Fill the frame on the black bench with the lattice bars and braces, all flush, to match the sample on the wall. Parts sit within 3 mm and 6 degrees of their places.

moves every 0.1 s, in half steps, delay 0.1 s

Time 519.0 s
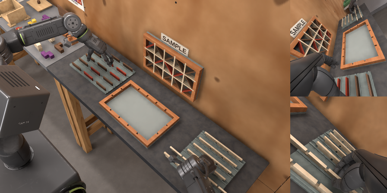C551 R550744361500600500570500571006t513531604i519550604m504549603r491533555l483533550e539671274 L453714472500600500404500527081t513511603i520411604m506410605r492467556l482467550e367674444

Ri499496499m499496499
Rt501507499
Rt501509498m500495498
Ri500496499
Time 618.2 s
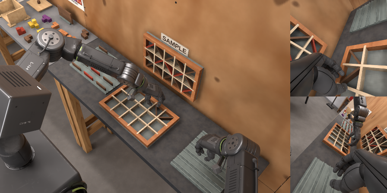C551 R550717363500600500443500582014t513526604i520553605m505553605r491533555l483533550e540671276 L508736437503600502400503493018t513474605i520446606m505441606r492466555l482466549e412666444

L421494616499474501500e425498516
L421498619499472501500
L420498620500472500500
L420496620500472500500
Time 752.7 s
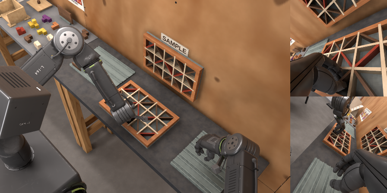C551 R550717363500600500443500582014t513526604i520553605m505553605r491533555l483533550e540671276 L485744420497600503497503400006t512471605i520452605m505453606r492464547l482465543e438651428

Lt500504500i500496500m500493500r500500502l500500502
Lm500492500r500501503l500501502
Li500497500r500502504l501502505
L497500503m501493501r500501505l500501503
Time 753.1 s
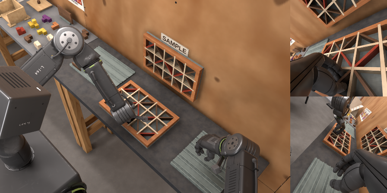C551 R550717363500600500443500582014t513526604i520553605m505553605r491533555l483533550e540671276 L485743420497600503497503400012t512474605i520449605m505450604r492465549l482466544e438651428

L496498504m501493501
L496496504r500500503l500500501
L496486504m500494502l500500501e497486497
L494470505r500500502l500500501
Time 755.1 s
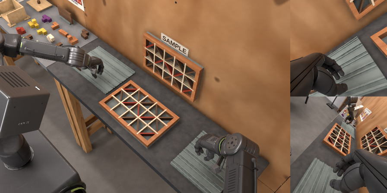C551 R550717363500600500443500582014t513526604i520553605m505553605r491533555l483533550e540671276 L446735476499600500450500413015t512475605i520447605m505447605r492466556l482467550e363668442

L424502613500528497500
L425508608501528499500
L434514594501524499500
L448520571501518499500
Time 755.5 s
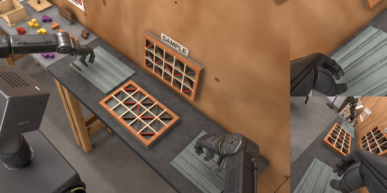C551 R550717363500600500443500582014t513526604i520553605m505553605r491533555l483533550e540671276 L432736497500600499435500424015t512475605i520447605m505447605r492466556l482467550e357672439

L468520545
L485514522
L494506508501502501500
L497500500
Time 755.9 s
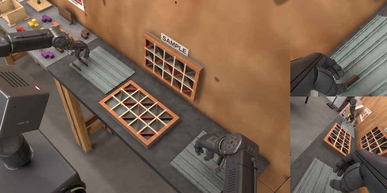C551 R550717363500600500443500582014t513526604i520553605m505553605r491533555l483533550e540671276 L427739504501600499431500428015t512475605i520447605m505447605r492466556l482467550e358673440

hold
hold
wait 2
L502498496
hold
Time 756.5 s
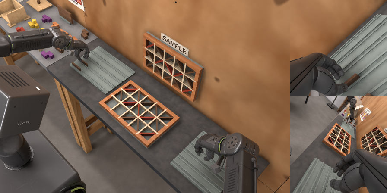C551 R550717363500600500443500582014t513526604i520553605m505553605r491533555l483533550e540671276 L427739504500600500431500428015t512475605i520447605m505447605r492466556l482467550e358673440

hold
hold
L499498496
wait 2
L496508496
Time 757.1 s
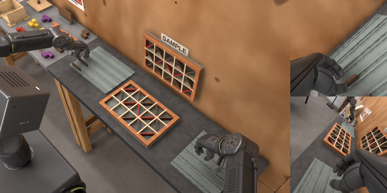C551 R550717363500600500443500582014t513526604i520553605m505553605r491533555l483533550e540671276 L427739504500600500431500428015t512475605i520447605m505447605r492466556l482467550e358673440

L493516493
L492524494
L493522495501500499500
L496516498
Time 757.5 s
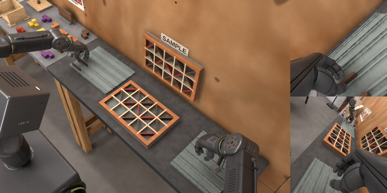C551 R550717363500600500443500582014t513526604i520553605m505553605r491533555l483533550e540671276 L426742503500600500431500428015t512475605i520447605m505447605r492466556l482467550e357673440

hold
hold
hold
hold
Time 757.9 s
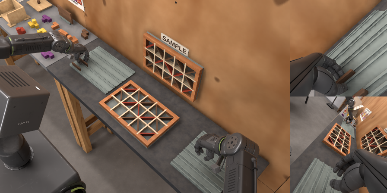C551 R550717363500600500443500582014t513526604i520553605m505553605r491533555l483533550e540671276 L426743504501600500431501428015t512475605i520447605m505447605r492466556l482467550e358674440

Lt500494499i500504500m500504500
hold
Lt500494500i500504500m500504500
Li500504500m500504500
Lt500497500i500504500m500504500
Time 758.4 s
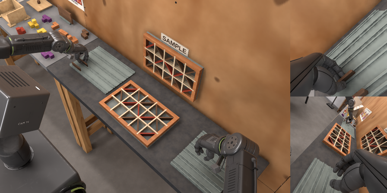C551 R550717363500600500443500582014t513526604i520553605m505553605r491533555l483533550e540671276 L426743504501600500431501428005t512469605i520451605m505451605r492466556l482467550e358674440

Lt500497500i500505500m500505500
Lt500496498i499501499m500501499
Lt501490497i499503499m499503498r500500498l500500499
Lt502485495i498505498m499505497l500500498
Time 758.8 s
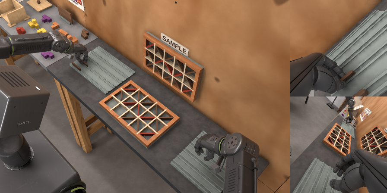C551 R550717363500600500443500582014t513526604i520553605m505553605r491533555l483533550e540671276 L426743504501600500431501428003t512468604i520453605m505452605r492466555l482467550e358674440

Li499506498m499506497r500500497
L500488497i498508497m500507497l500500498
L500472497r500500498l500500498
L508452485500504500500r500500498
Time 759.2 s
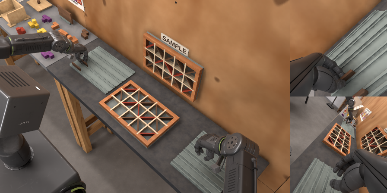C551 R550717363500600500443500582014t513526604i520553605m505553605r491533555l483533550e540671276 L426742504501600500431501428002t513467604i520453606m505453605r492466552l482467547e357673439

L520438463500512500500r500500498l501499498
L539442436499520499500
L556458410499528499500i499507497r499500498l500500498
L568476393497532497500
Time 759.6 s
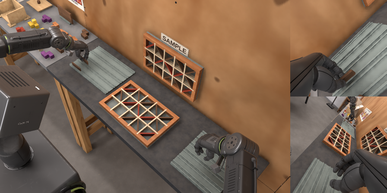C551 R550717363500600500443500582014t513526604i520553605m505553605r491533555l483533550e540671276 L431734496501600500425501434001t513467604i519453605m506453605r492466550l483466545e354673438

L576490384497534497500t501487495r500500498l500500498
L577496380497536497500
L579500375497536497500
L578500374497538497500r500499499l500499499
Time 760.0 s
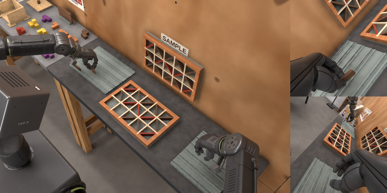C551 R550717363500600500443500582014t513526604i520553605m505553605r491533555l483533550e540671276 L444732477502600499414501450001t512467604i520453605m506453605r492466548l482466543e355673438

L578502374496536496500e533490516
L575502374496536496500e541488519
L573502375496536496500e548486521
L575500377496538496500m499507496r499499499
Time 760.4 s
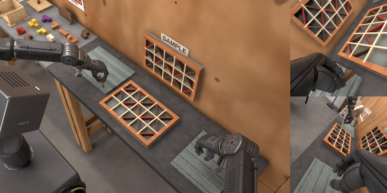C551 R550717363500600500443500582014t513526604i520553605m505553605r491533555l483533550e540671276 L455733460503600498406502466001t512467604i520453605m506453605r492465548l482465543e359672440

L575498377497538497500
L577500380497536497500
L573504384497534497500
L562514401497530497500e578496518
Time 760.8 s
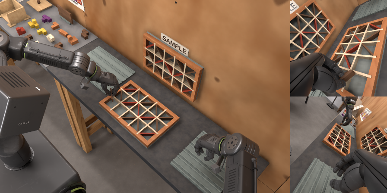C551 R550717363500600500443500582014t513526604i520553605m505553605r491533555l483533550e540671276 L469733439504600496401503488001t512467604i520453605m505453605r491464547l482465542e372670445

L545522425497522497500e563498513
L527524452497516497500e542504508
hold
hold
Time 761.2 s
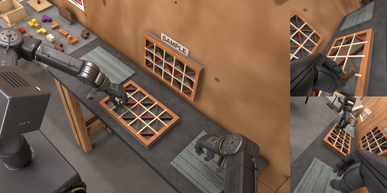C551 R550717363500600500443500582014t513526604i520553605m505553605r491533555l483533550e540671276 L475736429505600494400504498001t512467604i520453605m505453605r491464547l482465542e380670447

hold
L499500499
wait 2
L497502503495502507500
L497504508491504511500
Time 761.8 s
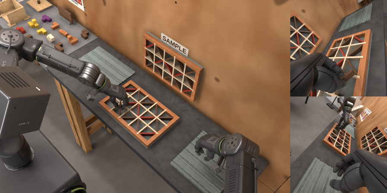C551 R550717363500600500443500582014t513526604i520553605m505553605r491533555l483533550e540671276 L476737428505600494400505499001t512467604i520453605m505453605r491464547l482465542e381670447

L497508508491506511500
L498510507493506507500
L497512503
L497512500500504503500
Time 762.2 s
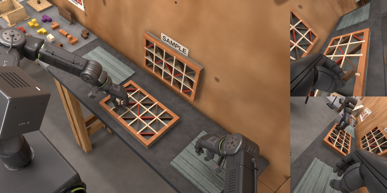C551 R550717363500600500443500582014t513526604i520553605m505553605r491533555l483533550e540671276 L475738430499599489400500502001t512467604i520453605m505453605r491464547l482465542e383670447

L497510503504504502500
L498508504508504500500
L497506505513502499500
L497504503514500498500
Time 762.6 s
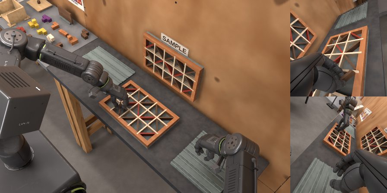C551 R550717363500600500443500582014t513526604i520553605m505553605r491533555l483533550e540671276 L475740430498600490400499504001t512467604i520453605m505453605r491464547l482465542e383670447

L499502501513496499500
L501500501507492499500
L503500500506488500500t500488495m500507497r500499500
L501500501503488500500
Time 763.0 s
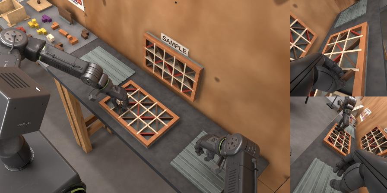C551 R550717363500600500443500582014t513526604i520553605m505553605r491533555l483533550e540671276 L475740431499600497400499502001t513467604i520453605m505453605r491464547l482465542e384670447

L500500500503496500500e508494500
L497500500501504499500
L496500498501510499500
L496502498501510499500
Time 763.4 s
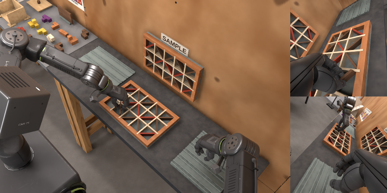C551 R550717363500600500443500582014t513526604i520553605m505553605r491533555l483533550e540671276 L475740431499600499400499499002t513467604i520453605m506453605r491464547l482465542e384670447

L496502498503506500500
L497504497503500500500
L499510496
L499516496500496500500
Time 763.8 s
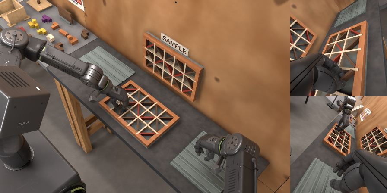C551 R550717363500600500443500582014t513526604i520553605m505553605r491533555l483533550e540671276 L475741430499600500400499503001t513467604i520453605m506453605r491464547l482465542e384670447

L499518499
L499518499
hold
hold
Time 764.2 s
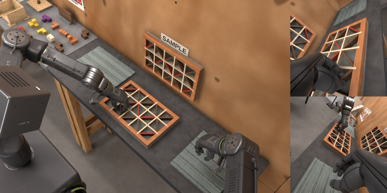C551 R550717363500600500443500582014t513526604i520553605m505553605r491533555l483533550e540671276 L475743430499600500400499501001t512467604i520453605m506454605r491464547l482465542e385671447

Lt500487495i499505498
hold
hold
L499500499
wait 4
L499500499
hold
hold
hold
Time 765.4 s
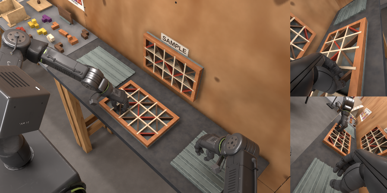C551 R550717363500600500443500582014t513526604i520553605m505553605r491533555l483533550e540671276 L475744430499600500400499501001t512468604i519454605m506454605r491464547l482465542e385671447

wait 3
Lt500489496i500504499m499505498
L497502500t500496499i500501500m500502500
L497506500t500501500i500499500m500499500
L499506501t500501500
Lt500502500i500498500m500498500
Lt500502500i500497500m500497500
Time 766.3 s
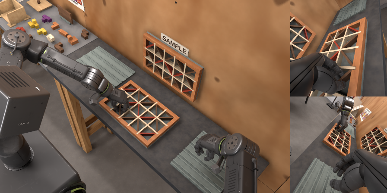C551 R550717363500600500443500582014t513526604i520553605m505553605r491533555l483533550e540671276 L475744430499600500400499501004t512469605i520452605m506453605r491464547l482465542e385672447

Lt500504500i500496500m500494500
Li500498500m500493501
Lm500492501
Li500499500m500491502
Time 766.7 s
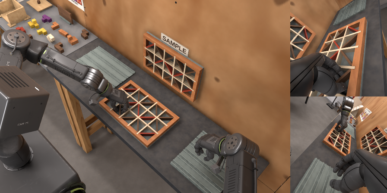C551 R550717363500600500443500582014t513526604i520553605m505553605r491533555l483533550e540671276 L475744430499600500400499501010t512473605i520449605m506452603r491464547l482465542e385672447

hold
L501498501m501490503
L501494501
L501480501m501489503
L500466506500498500500
L483454526500490500500m500491502
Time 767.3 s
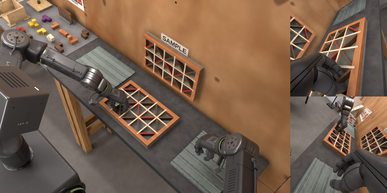C551 R550717363500600500443500582014t513526604i520553605m505553605r491533555l483533550e540671276 L475744430499600500400499501012t512474605i520448605m507449604r491464547l482465542e384671447

L459454550500482500500m499499500r500500501l500500501
L435464574500474500500m499505499r500502503l500501503
L420478588500468500500i500499500r500502506l500502505
L415490597500466500500m499504500r500501503l500501503e415504477
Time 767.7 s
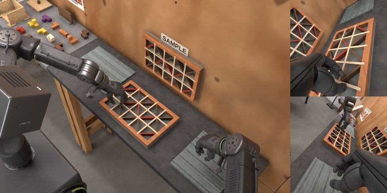C551 R550717363500600500443500582014t513526604i520553605m505553605r491533555l483533550e540671276 L469736438499600500400499491015t512474605i520448605m506444605r491465549l482466544e373670445

L414494601501464501500r500500502
L415496603501464501500r500500502l500500501
L415498600501464501500l500500502
L415498600500464500500
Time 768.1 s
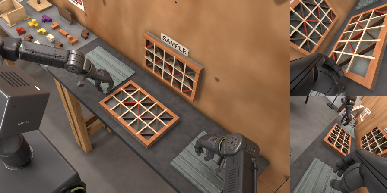C551 R550717363500600500443500582014t513526604i520553605m505553605r491533555l483533550e540671276 L455735455499600500404499472015t512474605i520447605m505447606r491466553l481467547e360671440

L414500599501464499500r500500502
L411500599501462499500l501500501
L408500598503464500500
L410500600501464501500
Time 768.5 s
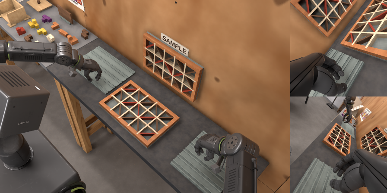C551 R550717363500600500443500582014t513526604i520553605m505553605r491533555l483533550e540671276 L443735469500600499411500455015t512474605i520447605m505447606r491466555l481467549e352673437

L412502600501464501500l500500501
L417504596500464500500r500501500
L423508591501466501500
L436518573501474501500
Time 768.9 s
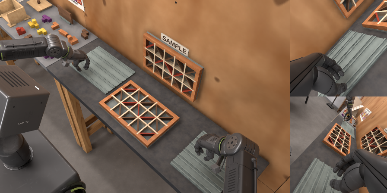C551 R550717363500600500443500582014t513526604i520553605m505553605r491533555l483533550e540671276 L427736487500600499423499436015t512474605i520447605m505447606r491466555l482467550e347675433

L455524551501482501500
L474522528503490500500
hold
hold
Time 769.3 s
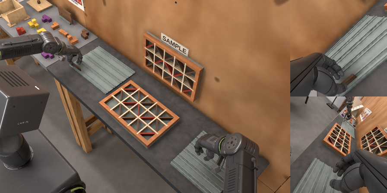C551 R550717363500600500443500582014t513526604i520553605m505553605r491533555l483533550e540671276 L420739495500600499430499429014t512474605i520447605m505447606r491467555l482467550e347675433

L499500499500498500500
hold
hold
L500506500
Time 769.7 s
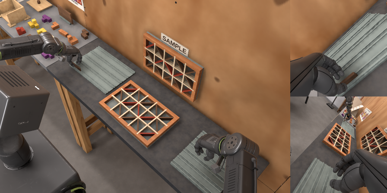C551 R550717363500600500443500582014t513526604i520553605m505553605r491533555l483533550e540671276 L419740496500600500431500428014t512474605i520447605m505447606r491467555l482467550e347675433

L499514501
L499518501
L500518500501500499500
L500512500
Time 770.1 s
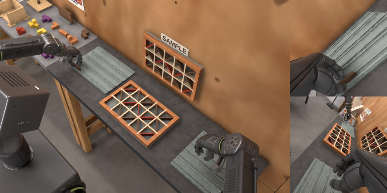C551 R550717363500600500443500582014t513526604i520553605m505553605r491533555l483533550e540671276 L419742496500600500431499428014t512474605i520447605m505447606r491467555l482467550e348675434

hold
hold
hold
Lt501497500i500502501m500503500
Lt501494500i500504501m500506500
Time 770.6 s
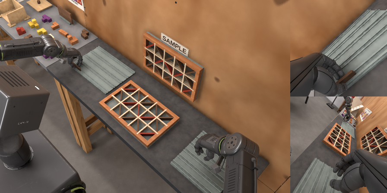C551 R550717363500600500443500582014t513526604i520553605m505553605r491533555l483533550e540671276 L419744497500600500431500428014t512474605i520447605m505447606r491467555l482467550e348676434

Li500505500
Lt500495500i500507500m500506500
Lt500495500i500507500m500506500
Lt500499499m500501499
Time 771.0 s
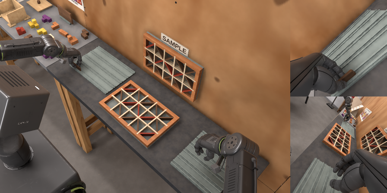C551 R550717363500600500443500582014t513526604i520553605m505553605r491533555l483533550e540671276 L419744497500600500431500428004t513469605i520452606m505452606r491467555l482467550e348676434

Lt501493497i499503498m500502498
Lt501487495i499504497m500504497r500500498l501500498
Lt502484494i498505497m500506497
Lr500500497
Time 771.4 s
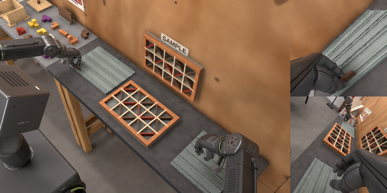C551 R550717363500600500443500582014t513526604i520553605m505553605r491533555l483533550e540671276 L419744497500600500431500428002t513469604i520454606m505454605r491467555l482467550e348676434

Li498507497l500500498
L499496499t501487495r500500498
L499494499r500500498l500500498
L499480499
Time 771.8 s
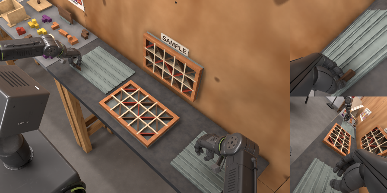C551 R550717363500600500443500582014t513526604i520553605m505553605r491533555l483533550e540671276 L419743497500600500431500428001t513467604i519454605m506454605r492467552l482467547e348676434

L500466494500498500500r500500498l501499498
L512448481500492500500
L529440461500486500500
L552448435500476497500r500499498l500500498
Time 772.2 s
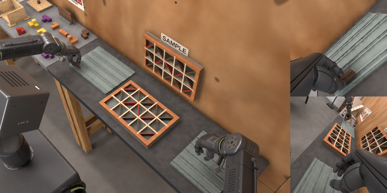C551 R550717363500600500443500582014t513526604i520553605m505553605r491533555l483533550e540671276 L420738495500600500432500426001t513467604i519454605m506454605r492467550l482466545e347675433

L570464413500468497500
L581482398502462496500
L585492394502460496500
L587496393500458494500
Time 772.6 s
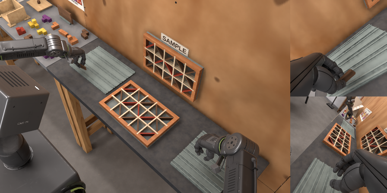C551 R550717363500600500443500582014t513526604i520553605m505553605r491533555l483533550e540671276 L429733484501600500444501417001t513467604i519454605m506454605r492466548l482466543e348675434

L587496393500458494500e583486544
L585496391500458494500e601484547
L584496393500458494500m499507497r500499499l500499500e615482547
L587498393500460494500e644454543
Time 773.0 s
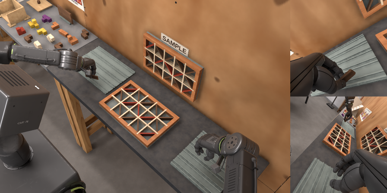C551 R550717363500600500443500582014t513526604i520553605m505553605r491533555l483533550e540670276 L444732467503600502465503407001t513467604i519454605m506454605r492466548l482466543e359673440

L585498394499460496500e673412531
L581500401500462497500e694378509
L572502409501462499500e693378485
L556512428501468499500e664416474
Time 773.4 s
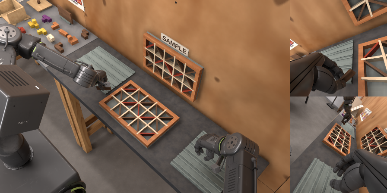C551 R550717363500600500443500582014t513526604i520553605m505553605r491533555l483533550e540671276 L458732450506600502486503401001t513468604i519454605m506454605r492465547l482465543e384662446

L538522447501476499500e622458474
L521522470e572488484
Le536500492
hold
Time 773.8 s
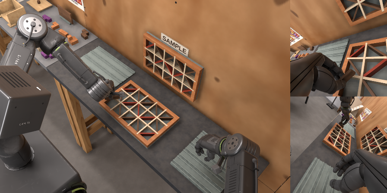C551 R550717363500600500443500582014t513526604i520553605m505553605r491533555l483533550e540671276 L467735440506600505501505400001t513468604i519454605m506454605r492465547l482465543e407652443

hold
L497500500
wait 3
L496500501
hold
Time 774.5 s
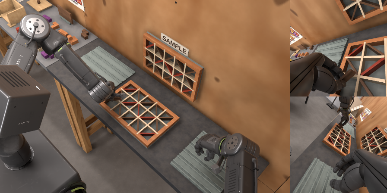C551 R550717363500600500443500582014t513526604i520553605m505553605r491533555l483533550e540671276 L467736440506600505502504400001t513468604i519454605m506454605r492465547l482465543e408652443

hold
hold
L495508497501504499500e506500497
L493516495503506500500e509496498
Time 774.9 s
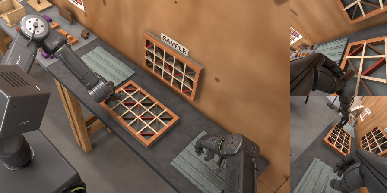C551 R550717363500600500443500582014t513526604i520553605m505553605r491533555l483533550e540671276 L467736440506600505501504400001t513468604i519454605m506454605r492465547l482465543e408652443

L493520495503508500500e516494494
L493518498501506501500e517492492
L493512498500506506500
L490508498500504508500
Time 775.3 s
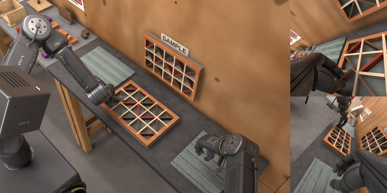C551 R550717363500600500443500582014t513526604i520553605m505553605r491533555l483533550e540671276 L466739440506600505498506400001t513468604i519454605m506454605r492465547l482465543e409651442

L490504498501502513500
L493504498501500513500
L494504500499496511500e520494493
L494504503500492508500e523490490
